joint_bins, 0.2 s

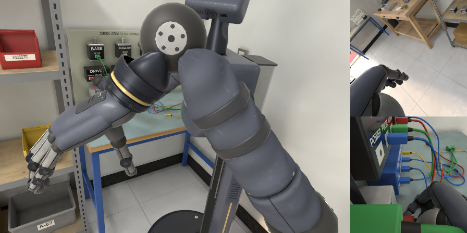R joints 38 16 41 60 -66 -98 138, 410 -675 71, 5 -62 -79, -100 -8 0, 1, tips 13 36 124, 16 58 126, 7 44 65, -10 42 58, -21 41 53. L joints 5 82 43 112 88 -102 17, 389 471 431, 0 0 -100, -100 0 0, 96, tips 15 12 123, 21 -106 124, 4 -106 125, -13 -107 122, -28 -104 102. Torso joints 744. Base. Camera 331 745 666, -19 -87 -46, -98 17 9

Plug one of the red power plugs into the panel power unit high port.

128 128 128 128 128 128 128 2 128 130 127 128 126 127 128 129 127 128 128 128 128 128 127 128 128 128 128 128 128 128 255 128 128 128 128 128 128 128 128 128 128 128 128 128 128 128 128 128 128 128
